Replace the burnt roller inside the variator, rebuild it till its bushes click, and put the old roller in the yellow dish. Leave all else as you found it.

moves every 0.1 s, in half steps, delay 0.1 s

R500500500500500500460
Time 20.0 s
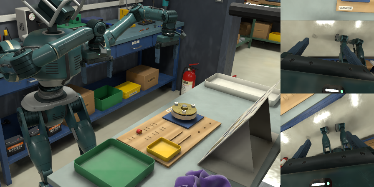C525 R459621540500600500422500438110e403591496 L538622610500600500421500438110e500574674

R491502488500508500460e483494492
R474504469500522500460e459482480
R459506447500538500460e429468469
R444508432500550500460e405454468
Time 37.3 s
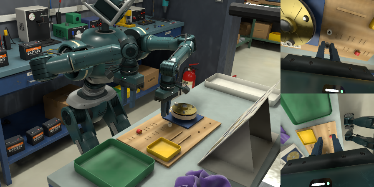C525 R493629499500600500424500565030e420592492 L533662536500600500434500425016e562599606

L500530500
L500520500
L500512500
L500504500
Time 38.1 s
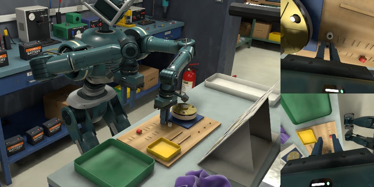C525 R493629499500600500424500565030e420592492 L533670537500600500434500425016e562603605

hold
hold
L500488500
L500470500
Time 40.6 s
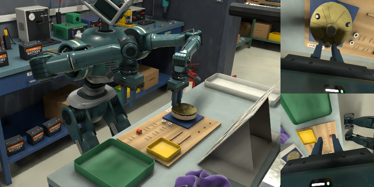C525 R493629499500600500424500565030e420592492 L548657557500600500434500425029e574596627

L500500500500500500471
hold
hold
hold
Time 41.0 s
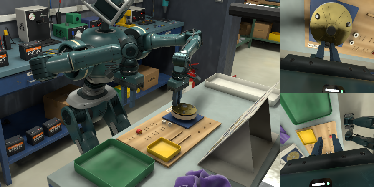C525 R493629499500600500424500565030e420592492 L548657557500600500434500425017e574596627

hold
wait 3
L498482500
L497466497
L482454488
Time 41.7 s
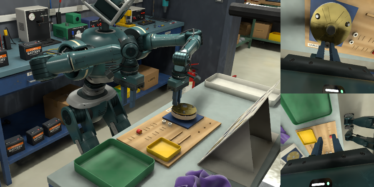C525 R493629499500600500424500565030e420592492 L548655557500600500434500425016e574596627

L465460475
L442476458e469478448
L426496446
L426522446
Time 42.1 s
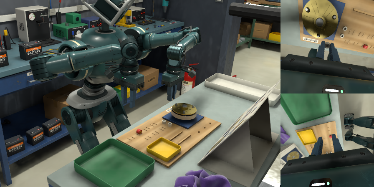C525 R493629499500600500424500565030e420592492 L538648550500600500434500425016e570592621

L437544453
L460568470
L481578485
L495568497e500528490
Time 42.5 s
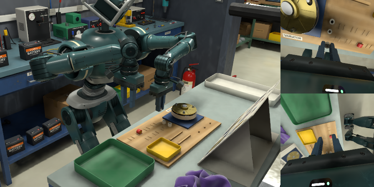C525 R493629499500600500424500565030e420592492 L527659542500600500434500425016e563595608

L498552501
L500534502
L500522502
L500510500
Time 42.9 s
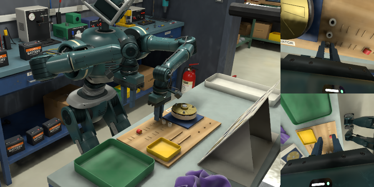C525 R493629499500600500424500565030e420592492 L526669542500600500434500425016e563601606

hold
hold
hold
L500500500500500500515
L500500500500500500513
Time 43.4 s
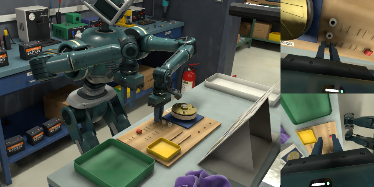C525 R493629499500600500424500565030e420592492 L526669542500600500434500425016e563601606

hold
hold
L502488500
L502468500
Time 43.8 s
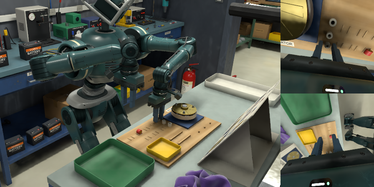C525 R493629499500600500424500565030e420592492 L526669542500600500434500425029e563601606

L504444501
L506422501
L525420506
L556436515e516468537
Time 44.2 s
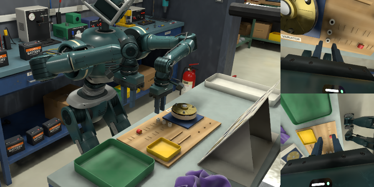C525 R493629499500600500424500565030e420592492 L528656542500600500434500425029e563596608

L585462522500500500519e526482549
L598484527e531498552
L595498526e528506548
L583502523
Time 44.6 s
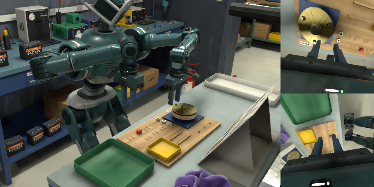C525 R493629499500600500424500565030e420592492 L546649547500600499434499425046e568593617

L560508516
L531518507
L510520502
hold
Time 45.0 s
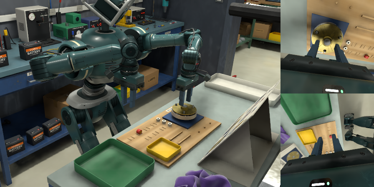C525 R493629499500600500424500565030e420592492 L556652550500600500434500425048e572595623

hold
hold
L499510498
L499520498
L500524500
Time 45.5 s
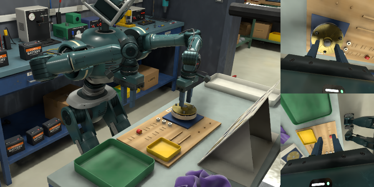C525 R493629499500600500424500565030e420592492 L556653549500600500434500425048e572596623

L500518500
L500510500
hold
hold
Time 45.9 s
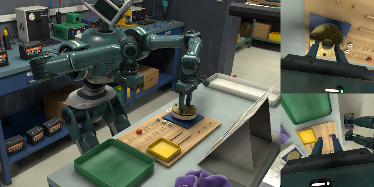C525 R493629499500600500424500565030e420592492 L556657549500600500434500425048e572598623

L500500500500500500460
L500500500500500500460
L500500500500500500460
L500500500500500500464
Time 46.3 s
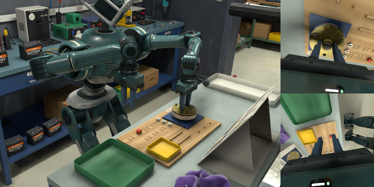C525 R493629499500600500424500565030e420592492 L556657549500600500434500425034e572598623

hold
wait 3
L500484500
R503500503500500500490 L500470500
R517504514 L501456502
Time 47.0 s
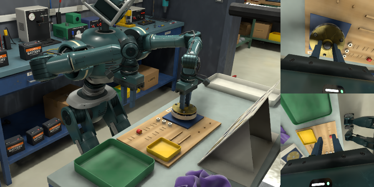C525 R493629499500600500424500565030e420592492 L556655549500600500434500425034e572597623

R535510527 L507452514
R556514544 L519462543e512476544
R569518555 L530478573e522484573
R578520563 L538490591e524496590
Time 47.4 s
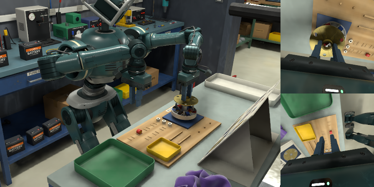C525 R502631506500600500424500565020e427591492 L559647556500600500434500425034e573593627

R580518562 L540498595e521506595
R582518562 L538498595e514508598
R580520564 L538498595e508508596
R580520564 L537500591e504510591
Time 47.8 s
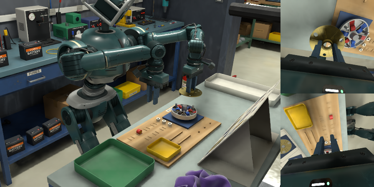C525 R519636520500600500424500565020e446589495 L567646576500600499434499425034e577593648

R580520564 L536498584e497510583
R580522562 L526500564
R581520560 L517498543
R579520559 L508498520
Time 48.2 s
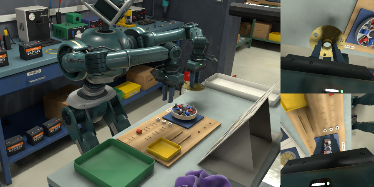C525 R536640533499600500424500565020e465589503 L573646592500600499434499425034e577596666

R571526557
R550538542
R529548525
R512544509
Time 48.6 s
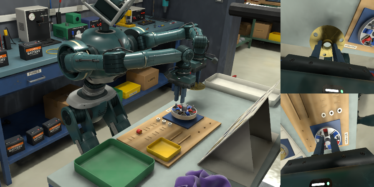C525 R549647544500600500424500565020e480592513 L574646593500600500434500425034e577596668

R504532501
R500516500
R500504500500500500500
hold
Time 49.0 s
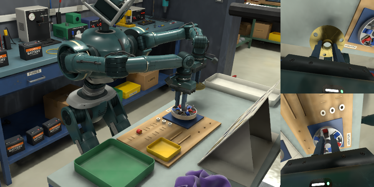C525 R550653544500600500424500565020e481596514 L574646593500600500434500425034e577596668

hold
R499508498
R499516496
R501520496
R503520497
